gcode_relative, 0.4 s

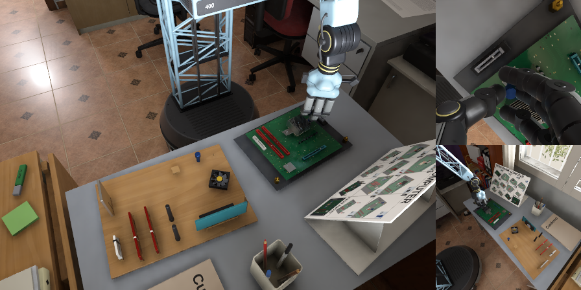R 660 92 821, 0 0 -100, 81 -59 0, 12, tips 0 -16 175, 30 -4 172, 0 20 179, -30 -2 173. Camera 1146 -508 1552, -55 27 -79, 45 89 -1

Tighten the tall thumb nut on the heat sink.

G91 G1 X-0.3 Y-0.6 Z-0.8 A0.0 B0.0 C-3.6 S0.0
